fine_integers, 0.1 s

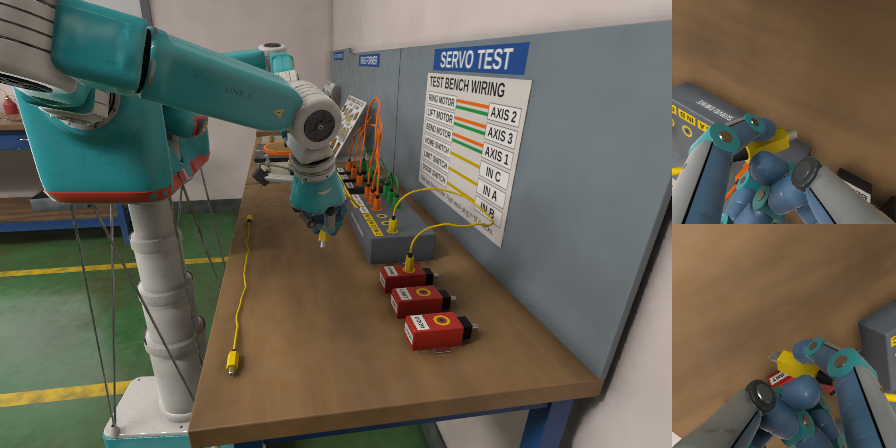R 435 -369 993, 8 35 -93, 87 43 23, 0, tips 0 26 78, 18 0 126, 0 19 126, 16 0 91. L 387 106 1002, 17 -37 -91, -90 33 -30, 0, tips 0 -26 79, 17 0 125, 0 -18 123, 15 0 92. Base. Camera 426 -950 1256, 5 92 -39, 100 -5 0
43503,-36921,99329,-15344,-25583,-5196,0,0,2610,7849,1787,0,12601,0,1876,12598,1573,0,9130,38662,10640,100234,16685,-25015,6357,0,0,-2614,7878,1699,0,12486,0,-1773,12310,1455,0,9228,0,0,0

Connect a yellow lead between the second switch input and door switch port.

45355,-38647,99280,-16046,-24830,-6638,0,0,2327,8523,844,0,12230,0,839,12230,2028,0,8144,40853,7558,100096,17268,-24285,7805,0,0,-2344,8456,597,0,12003,0,-741,11853,1773,0,8383,0,1,0
